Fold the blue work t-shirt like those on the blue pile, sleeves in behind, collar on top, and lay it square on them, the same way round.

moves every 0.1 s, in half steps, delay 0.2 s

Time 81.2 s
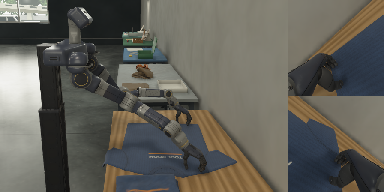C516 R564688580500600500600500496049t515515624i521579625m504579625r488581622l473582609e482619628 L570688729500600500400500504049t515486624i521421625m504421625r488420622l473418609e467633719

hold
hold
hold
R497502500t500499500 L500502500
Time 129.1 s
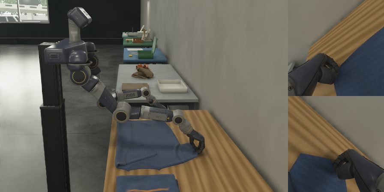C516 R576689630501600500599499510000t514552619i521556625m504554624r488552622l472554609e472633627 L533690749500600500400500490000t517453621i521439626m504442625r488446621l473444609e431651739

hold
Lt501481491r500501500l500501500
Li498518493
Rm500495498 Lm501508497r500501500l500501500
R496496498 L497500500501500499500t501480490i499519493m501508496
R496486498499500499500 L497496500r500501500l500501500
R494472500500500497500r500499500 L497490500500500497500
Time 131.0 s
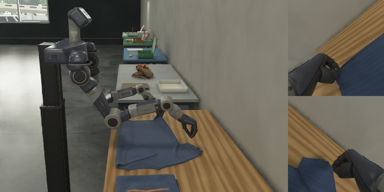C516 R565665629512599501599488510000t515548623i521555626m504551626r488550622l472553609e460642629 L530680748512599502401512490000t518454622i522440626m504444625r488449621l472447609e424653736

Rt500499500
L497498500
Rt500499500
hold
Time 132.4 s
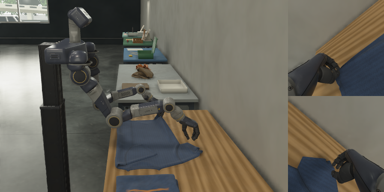C516 R567670630508600501599492510014t514532624i522561626m504560625r488559622l472561609e462640629 L530680748512599502401512490000t518454622i522440626m504444625r488449621l472447609e424653736

R507520505500500503500t501496500i500504500m500505500l501506500
R508520503500500506500t501493500i500507500m500508500r500509500l501509500
R507518502500500506500t501495500i500504500m500505500r500506500l501506500
R507520502498500504500t500492500i500508499m500508500r500508500l500508500
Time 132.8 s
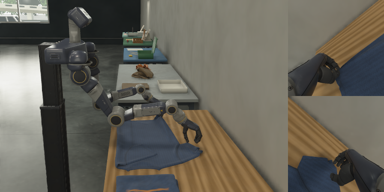C516 R569674630504600501599495511031t514524624i521570626m504570625r488569622l472571609e465639629 L530680748512599502401512490000t518453622i522440626m504444625r488449621l472447609e424653736

R507524502498502504500t500495500i500504500m500504500r500504500l500504500
R507526502t500494500i500506500m500506500r500506500l500505500
R506532500t500495500i500505500m500504500r500505500l500504500
R506538500
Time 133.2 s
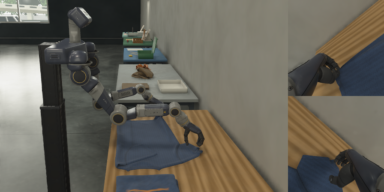C516 R571679631500600500599500510047t515516624i521578625m504578626r488578622l472580610e468636629 L530680748512599502401512490000t518453622i522440626m504444625r488449621l472447609e424653736

R503532500
R500514500
hold
hold
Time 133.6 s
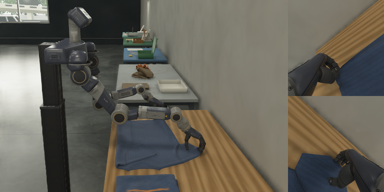C516 R572687631500600500600500510055t515512624i521583625m504582626r488583622l472584610e469635628 L530680748512599502401512490000t518453622i522440626m504444625r488449621l472447609e424653736

hold
hold
R499500501
hold
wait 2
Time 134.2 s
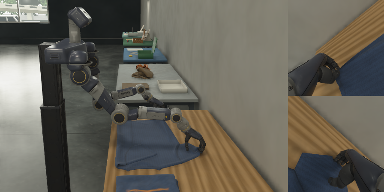C516 R573688631500600500600500510056t515511624i521583625m504582626r488583622l472584610e469635628 L530680748512599502401512490000t518453622i522440626m504444625r488449621l472447609e424653736

R500504500501500501500
R500510500500500503500
R499512499500500503500
R496510498
Rm500501500
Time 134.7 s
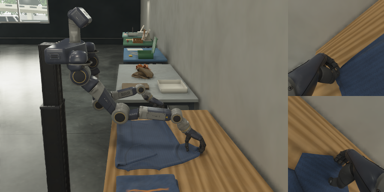C516 R573689631499600500600501510056t515511624i521583625m504582626r488583622l472584610e470634628 L530680748512599502401512490000t518453622i522440626m504444625r488449621l472447609e424653736

Rm500502500
hold
Ri499500500
Rt500501500r500497500l500497500
Rt501507500i500497500m500499500r500494500l500494500
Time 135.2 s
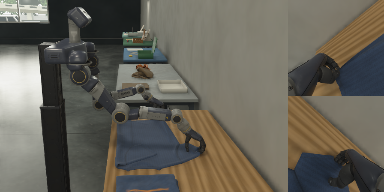C516 R573689631499600500600501510056t515511624i521582625m504582625r488583622l472584610e470634628 L530680748512599502401512490000t518453622i522440626m504444625r488449621l472447609e424653736

R493506498t501514499i500493500m500497500
R490506498t502523496i500487499m500494499r500496500
Rt502528493i500483498m500491499r500496500l500497500
R489506499t501520495i500486498m500490499r500494500l500494500
Rt500506499r500492500l500493500
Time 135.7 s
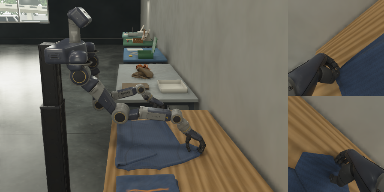C516 R573689631499600500600501510038t516525623i521577625m504579624r488577622l472579610e470635628 L530680748512599502401512490000t518453622i522440626m504444625r488449621l472447609e424653736

R492504500t499496502i500498500m500495500r500492500l500492500
R492504500t499493503m500497501r500494500l500494500
R490504498t499492503i500502501m500499501r500498500l500498500
R490504498t499490503i500504501m500501501r500502500l500502500
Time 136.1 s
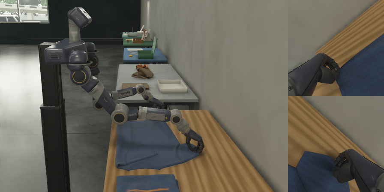C516 R572690631499600500600501510010t517541620i521564623m504569623r488569622l472571610e469635628 L530680748512599502401512490000t518453622i522440626m504444625r488449621l472447609e424653736

R492504500t499489503i500505502m500502501r500504500l500504500
R492504500t499494502r500500499l501500500
R490506501t500498501i500503501r500497500l500497500
R490506501t501506499i500499500m500499500r500495500l500495500
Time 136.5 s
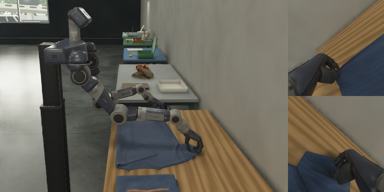C516 R571689631499600500600501510022t515530623i521566624m504568624r488568622l472570610e468636628 L530680748512599502401512490000t518453622i522440626m504444625r488449621l472447609e424653736

R490506498t501513497i500495499m500497500
R490506498t502520494i500490498m500495499
R492506500t502523491i500487496m501493498r500499500l500499500
R490506501t502518492i500489496m501493498r500498500l500498500
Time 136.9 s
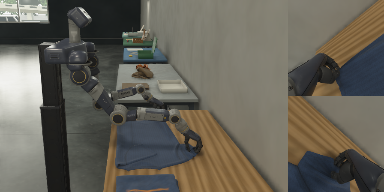C516 R570689631499600500600501510019t516533623i521566625m504568625r488564622l472566610e467637628 L530680748512599502401512490000t518453622i522440626m504444625r488449621l472447609e424653736

R490504501i499491497m500494499r500497500l500497500
R490504501t502513494i499490497
R492504500i499489497m500496499r500498500l500498500
R490504498t502514494i500488497m500496499r500498500l500498500
